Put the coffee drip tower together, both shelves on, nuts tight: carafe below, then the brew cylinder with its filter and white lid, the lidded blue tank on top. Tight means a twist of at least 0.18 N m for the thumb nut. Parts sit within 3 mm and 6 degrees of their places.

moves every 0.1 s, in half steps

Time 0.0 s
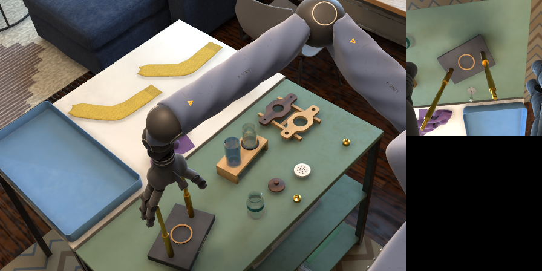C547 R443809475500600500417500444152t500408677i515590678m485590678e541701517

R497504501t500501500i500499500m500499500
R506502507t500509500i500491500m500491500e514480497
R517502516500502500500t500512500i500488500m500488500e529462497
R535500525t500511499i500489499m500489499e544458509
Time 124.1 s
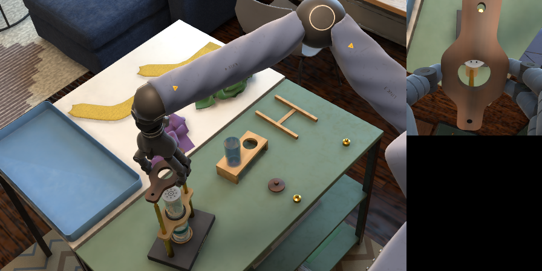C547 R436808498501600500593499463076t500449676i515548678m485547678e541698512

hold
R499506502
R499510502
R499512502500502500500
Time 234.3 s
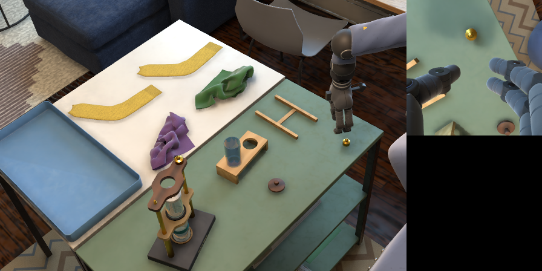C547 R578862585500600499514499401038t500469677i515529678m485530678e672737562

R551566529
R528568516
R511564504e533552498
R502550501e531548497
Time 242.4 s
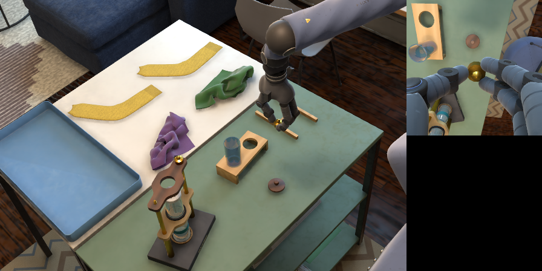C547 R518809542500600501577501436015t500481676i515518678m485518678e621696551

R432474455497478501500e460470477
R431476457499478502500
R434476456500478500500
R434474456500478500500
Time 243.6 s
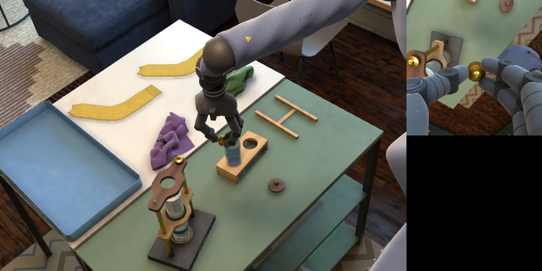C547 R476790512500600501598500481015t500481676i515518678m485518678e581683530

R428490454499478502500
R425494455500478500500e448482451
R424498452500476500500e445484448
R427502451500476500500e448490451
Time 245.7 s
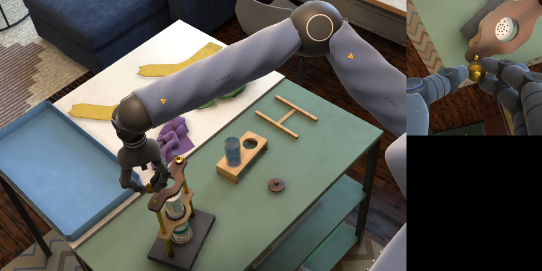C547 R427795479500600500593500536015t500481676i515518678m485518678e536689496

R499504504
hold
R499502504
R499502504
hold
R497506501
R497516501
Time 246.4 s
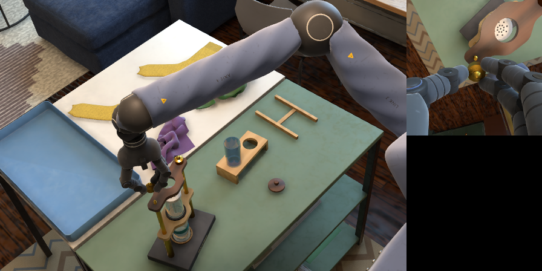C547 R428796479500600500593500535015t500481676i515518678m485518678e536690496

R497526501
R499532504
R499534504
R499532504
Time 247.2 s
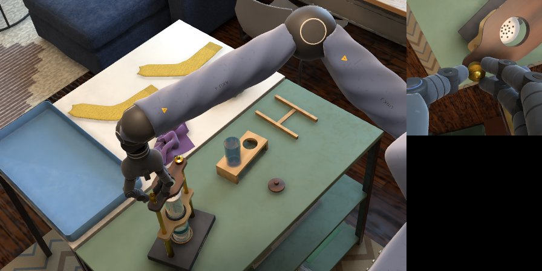C547 R427807479500600500594500535015t500481676i515518678m485518678e533695500

R499510502
R499506502
hold
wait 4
R498504499
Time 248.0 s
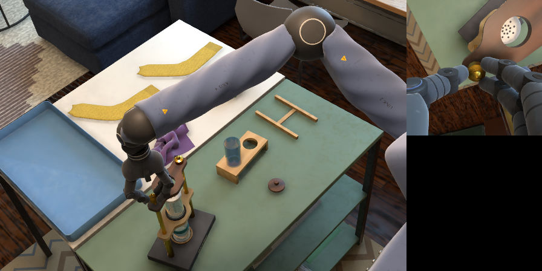C547 R427808479500600500593500535015t500481676i515518678m485518678e533696500

hold
hold
R499502504
hold
R499504504
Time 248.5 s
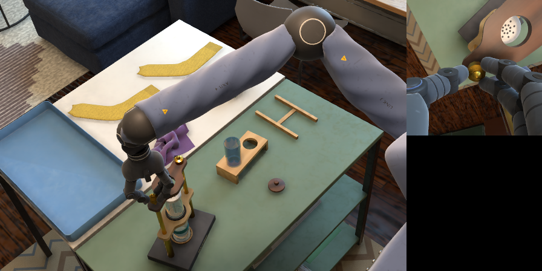C547 R428808479500600500593500535015t500481676i515518678m485518678e533696500

R497506501
R497508501
hold
R499506504
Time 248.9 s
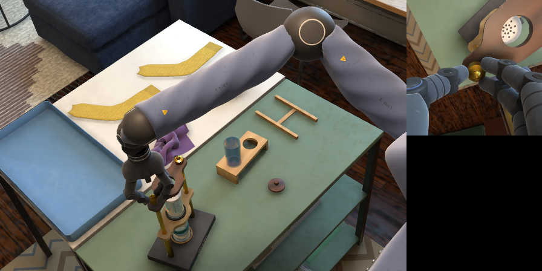C547 R427808479500600500593500536015t500481676i515518678m485518678e533696500

R499506504
hold
R497506501
R497506501
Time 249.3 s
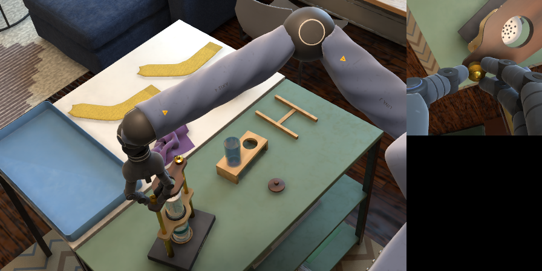C547 R427809479500600500593500536015t500481676i515518678m485518678e533697501

hold
R499506504
hold
R499506502
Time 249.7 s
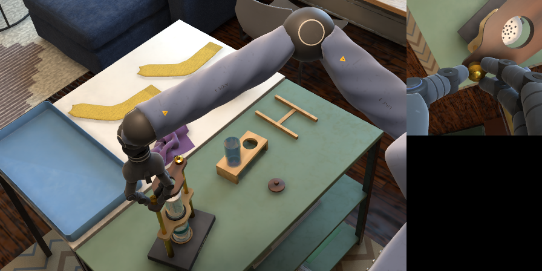C547 R427810479500600500593500535015t500481676i515518678m485518678e533697501

R497506501
R497506503
R499506504
R499506504
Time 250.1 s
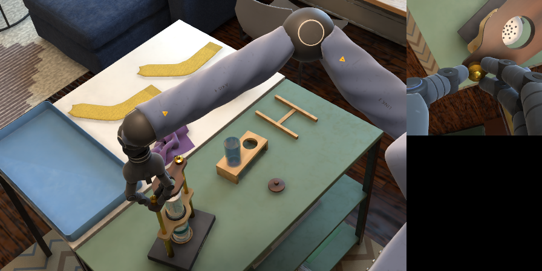C547 R428810479500600500593500536015t500481676i515518678m485518678e533697501

R497506503
hold
R497506501
hold
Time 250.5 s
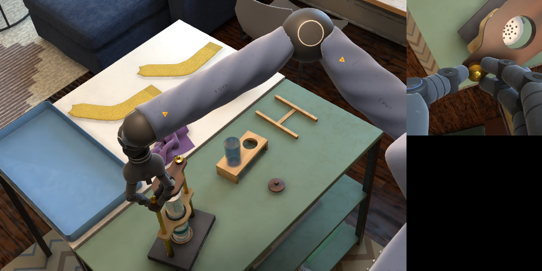C547 R427811479500600500593500535015t500481676i515518678m485518678e533698501

hold
hold
R497502503500504500500
R497502503499516502500
R497504503501528503500
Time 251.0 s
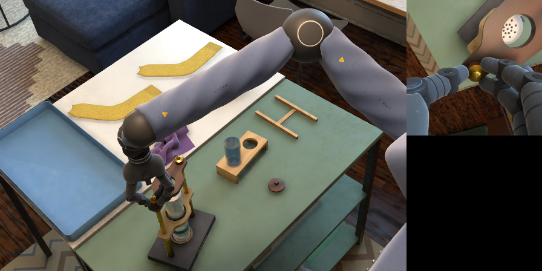C547 R427811479500600500595500531014t500481676i515518678m485518678e533698502

R499504504500536500500
R497504503500538500500
R497506503500538500500
R499506504500536500500
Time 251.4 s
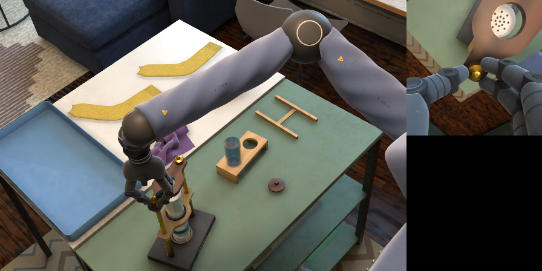C547 R427811479499600501600501504014t500481676i515518678m485518678e532701504

R497506503500536500500
R497504503500538500500
R499504504500538500500
R499506504500536500500
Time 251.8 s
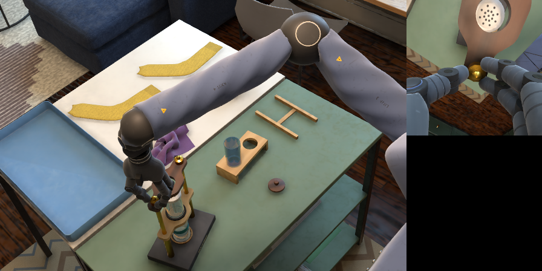C547 R427811480499600501597501476014t500481676i515518678m485518678e532704507

R497504503500536500500
R499504504500536500500
R499506504500536500500
R499506504500538500500
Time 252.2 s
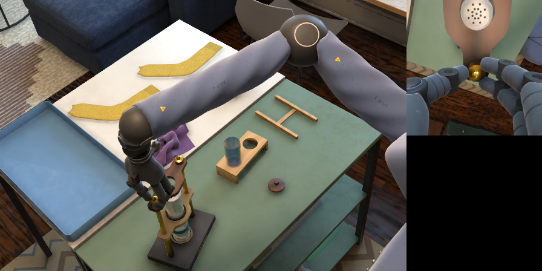C547 R427811480499600501587501451014t500481676i515518678m485518678e531707509

R499504504500538500500
R499504504500536500500
R499504504500536500500
R499506504500536500500
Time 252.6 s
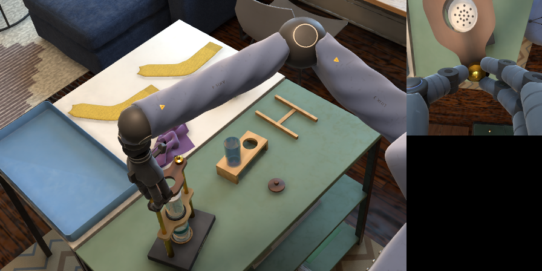C547 R427811480500600501570501429014t500481676i515518678m485518678e531710511

R499504504500536500500
R499504504501536498500
R499504502501536498500
R499504502500538500500
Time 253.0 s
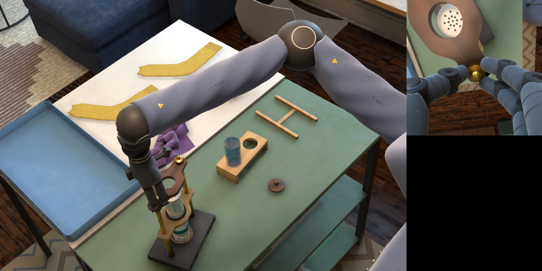C547 R427811480500600501549501413014t500481676i515518678m485518678e530713512

R499504504500538500500
R499504504500536500500
R499504502500536500500
R499504502500536500500
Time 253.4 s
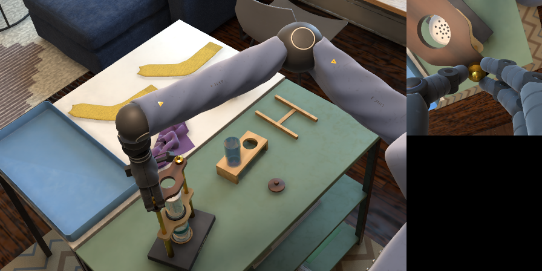C547 R428811480500600501522500403014t500481676i515518678m485518678e530716513

R499506502500536500500
R499504502500536500500
R499504502500536500500
R499504502501536498500
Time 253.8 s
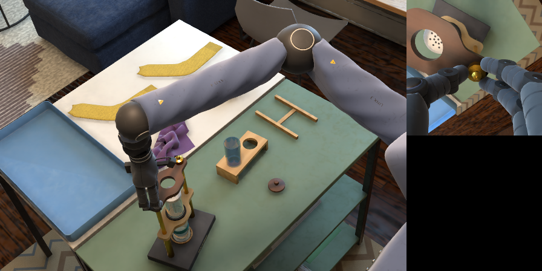C547 R428811481500600500495500400014t500481676i515518678m485518678e529719515

R499504502501536498500
R499504502500536500500
R499504502500536500500
R499506502500536500500
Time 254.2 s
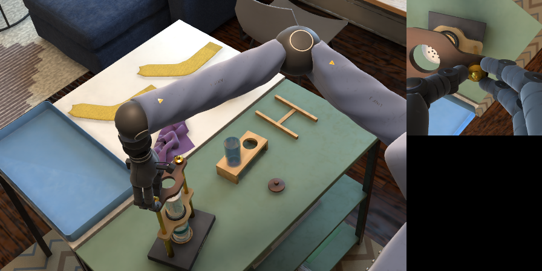C547 R428811481500600500468500405014t500481676i515518678m485518678e529720516

R499504502500538500500
R499504502500538500500
R499504502500536500500
R499504502500536500500
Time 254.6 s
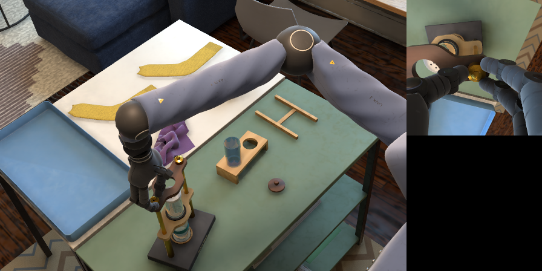C547 R428811481500600500443500418014t500481676i515518678m485518678e529721516

R499504502501536498500
R497504501501536498500
R497504501500536500500
R499504502500536500500
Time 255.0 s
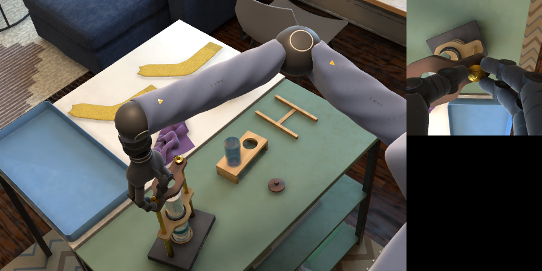C547 R428811481501600500423501436014t500481676i515518678m485518678e529720516

R499506502500536500500
R497504501500536500500
R497504501498536499500
R497504501498536499500
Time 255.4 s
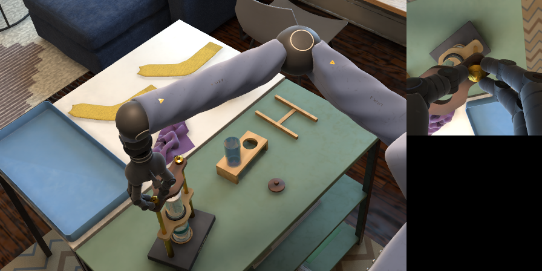C547 R429811480500600500409500460014t500481676i515518678m485518678e529721516

R497504501500536500500
R497504501500536500500
R498504499500538500500
R497504501500538500500
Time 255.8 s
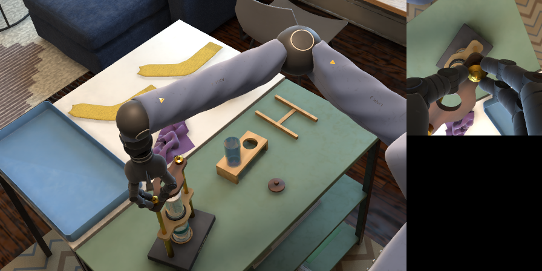C547 R429811480500600500401500487014t500481676i515518678m485518678e529721517

R497504501500536500500
R497504501500536500500
R497504501500536500500
R497504501499536497500
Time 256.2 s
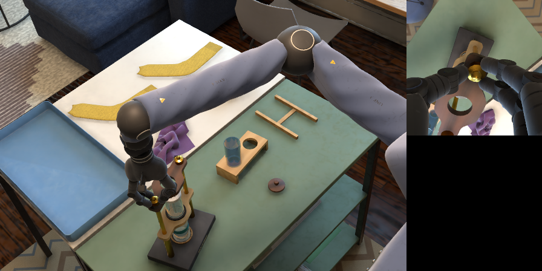C547 R429811480500600500401500514014t500481676i515518678m485518678e530721517

R497504501499536497500
R497506501500536500500
R497504501500536500500
R497504501500536500500
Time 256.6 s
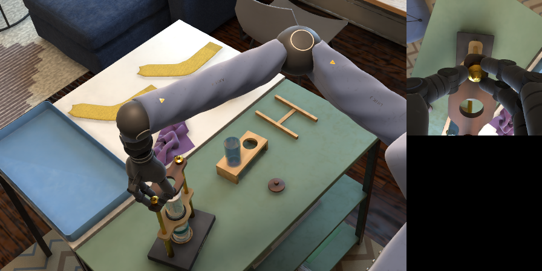C547 R429811480500600499409500540014t500481676i515518678m485518678e529721517

R497504501500536500500
R497504501500534500500
R497504501500522500500
hold
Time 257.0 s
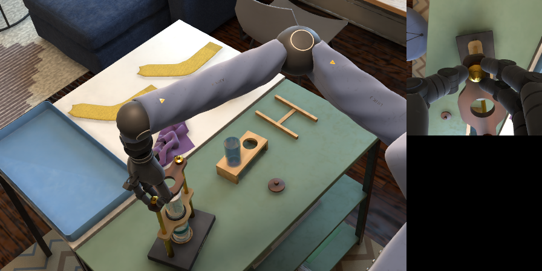C547 R429811480500600500420500560014t500481676i515518678m485518678e529721517

hold
Rt500510497i500493498m500491497e506480496
Rt500503499i500498499m500497499e507472492
Rt500499500i500501500m500501500e509472493
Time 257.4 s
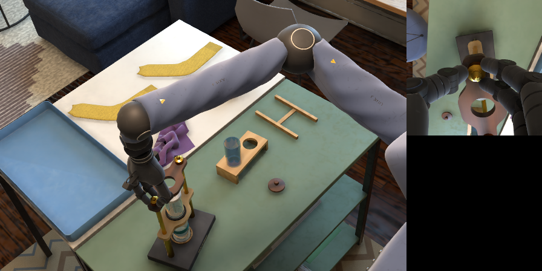C547 R429811480500600500420500560015t500480677i515518678m485518678e530719516

Rt500498500i500502500m500502500
Rt500497500i500503500m500503500
Rt500496500i500504500m500504500
Rt500489500i500512500m500513500
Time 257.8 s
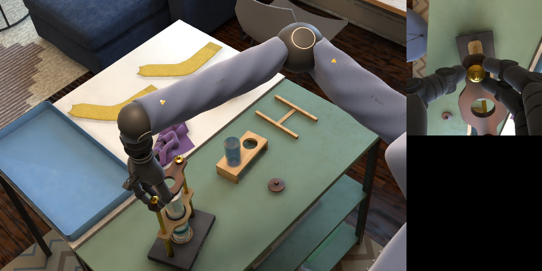C547 R429811480500600500420500560022t500477677i515521678m485521678e530718515

Rt500491500m500511500
Ri500507500m500507500
hold
hold
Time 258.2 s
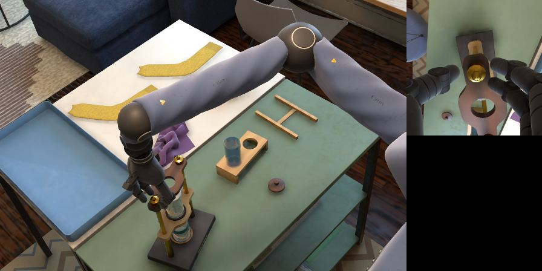C547 R429811480500600500420500560040t500468677i515531678m485531678e530718515

R497502501e507480494
R497500501e508472490
R497496501e511468489
R497494501e511468489
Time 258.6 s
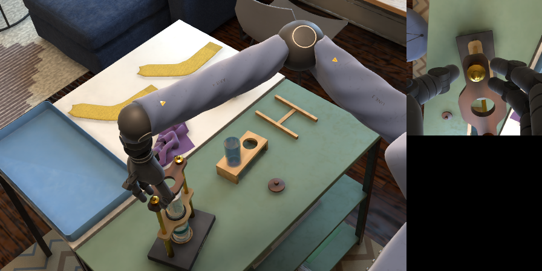C547 R429810479500600500420500560040t500468677i515531678m485531678e531714514

R499492504498496499500e512464487
R499488504498492499500e514460486
R499486504500486500500e516452481
R499486502500478500500e517444474
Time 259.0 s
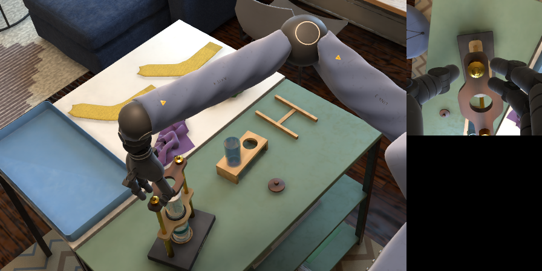C547 R429807480500600499417500555040t500468677i515531678m485531678e532708510

R499486502500472500500e515452478
R499488504500464500500e515462484
R498496506500444500500e514464482
R499502504500426500500
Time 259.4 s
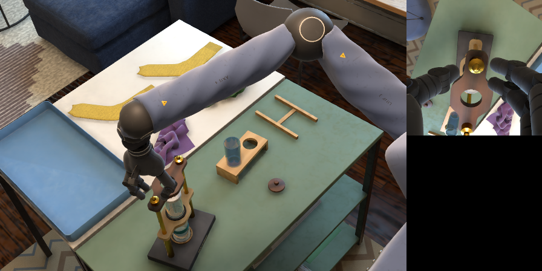C547 R429805480500600500404500528040t500468677i515531678m485531678e533700506

R499504504500418500500
R497502503498418499500
R497502503498420499500
R496502505500418500500
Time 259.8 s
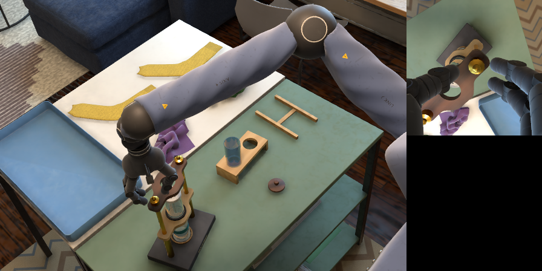C547 R429804480501600500405501468040t500468677i515531678m485531678e534695501

R498504506500416500500
R498504506500416500500
R497504503500416500500e515458467
R497502501500418500500
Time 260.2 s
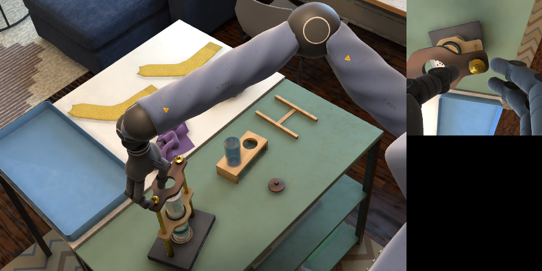C547 R428805481501600500443501418040t500468677i515531678m485531678e535689495

R497504501500418500500
R495504502499416502500e515460463
R494502504499416502500
R497502503500416500500e511476483
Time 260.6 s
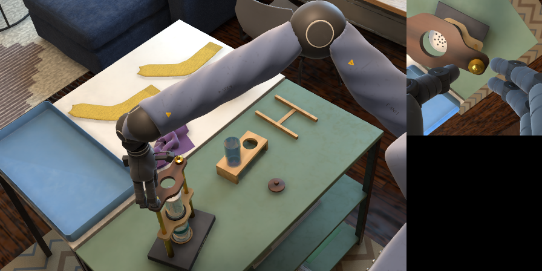C547 R428805481500600501503501400040t500468677i515531678m485531678e536684487

R497504501500416500500e509490499
R495504502498418499500e508492501
R495502502498418499500e510490502
R496502500500416500500e510486496
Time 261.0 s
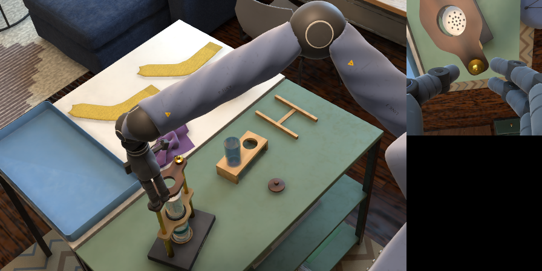C547 R427804480500600500561500421040t500468677i515531678m485531678e535684488

R498504499500416500500e512486496
R499504497500416500500e512488498
R497502501500416500500e512486496
R497504501500416500500e512488498
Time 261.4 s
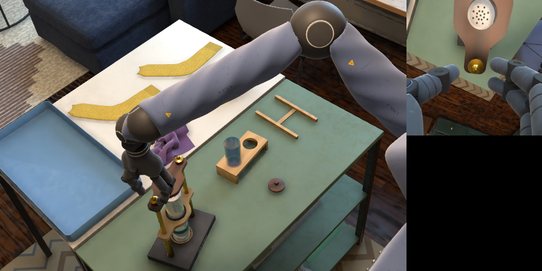C547 R427805480500600501596500472040t500468677i515531678m485531678e535684488

R497504501500416500500
R497504501500416500500e511482494
R498502499500416500500e513486499
R499504502500416500500e513486499
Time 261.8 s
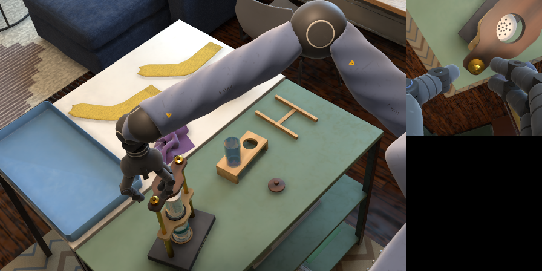C547 R427805479499600501594500535040t500468677i515531678m485531678e536683487

R499502502500416500500e513486499
R500502500498420499500e512484496
R500508500498434499500e512488498
R499512502500452500500e509494504
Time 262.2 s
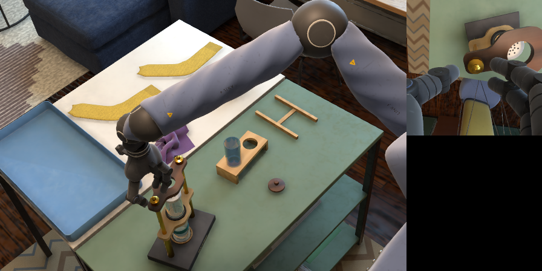C547 R428805479499600500559501581040t500468677i515531678m485531678e536683487

R499516504500464500500e508492501
R499516502500468500500e509488495
R500516500500476500500e508490497
R500518500500484500500e507496503
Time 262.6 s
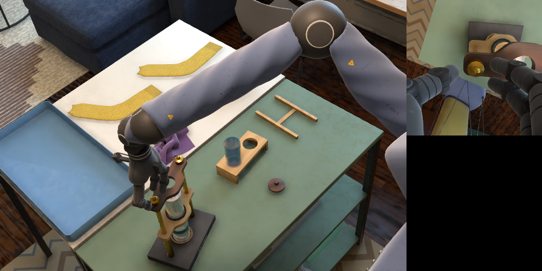C547 R428808479499600500538500592040t500468677i515531678m485531678e536684488

R499516502e507500509
R497514503500498500500e506500511
Re506496507
hold
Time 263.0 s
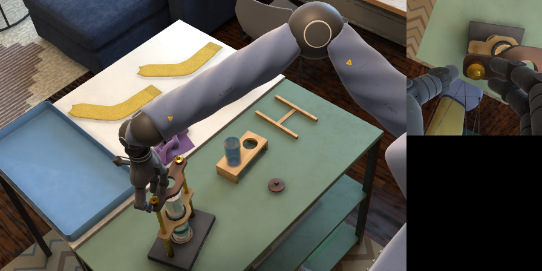C547 R428810479499600500535500594040t500468677i515531678m485531678e535686490

hold
hold
hold
R499506502t500505500i500495500m500494500
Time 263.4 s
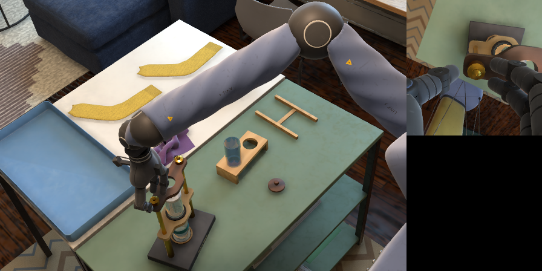C547 R428810479499600500535500594040t500468677i515531678m485531678e535686490

R499510502
R497512501t500505500i500495500m500494500
R497512501t500505500i500495500m500494500
Rt500505500i500495500m500494500
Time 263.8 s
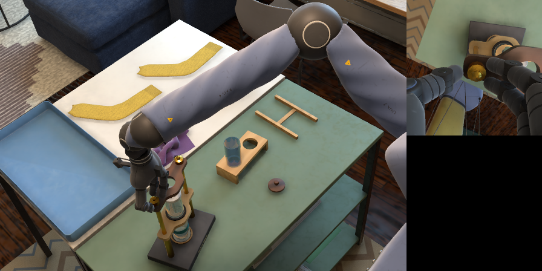C547 R428811479499600500535500594028t500474677i515525678m485524678e534687491

Rt500505500i500495500m500494500
Rt500505500i500495500m500494500
Rt500505500i500495500m500498499
Rt500505500i500495500m500499499
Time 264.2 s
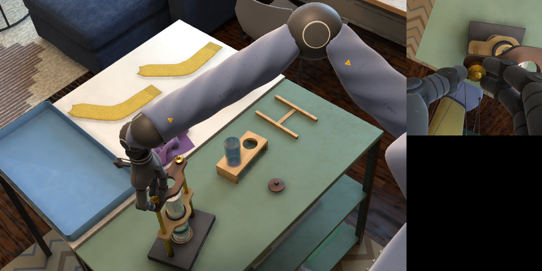C547 R428811479499600500535500594018t500479677i515520679m485520679e534687491

Rt500504498i500497499m500495498
Rt500509496i500493497m500490497
Rt500512495i500491496m500487496
Rm500489496
Ri500491497m500489497
Rt500512495
Ri500490497
Rt500513495m500489496
Ri500490496
R499502504500502500500t500514495m500488496
R497504503500516500500i500489496
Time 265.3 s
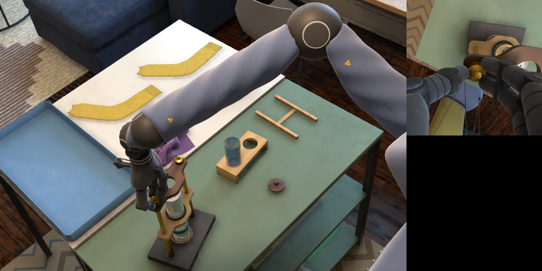C547 R428811479499600500535500594015t500481676i515518678m485517678e534687491

R497504503500530500500t500515494
R497504503500536500500m500487495
R497506503498536499500t500517493i500487495m500486495
R497506503498536499500
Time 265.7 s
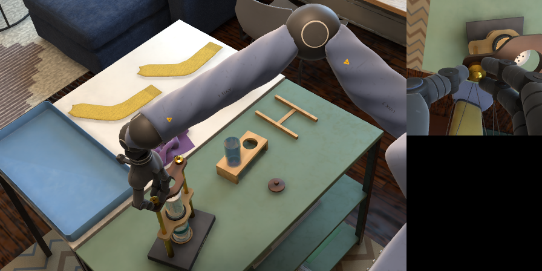C547 R428812479500600500557500582014t500481676i515518678m485517678e534690494

R497506503500538500500
R499504504500538500500
R499504504500536500500
R497506503500536500500
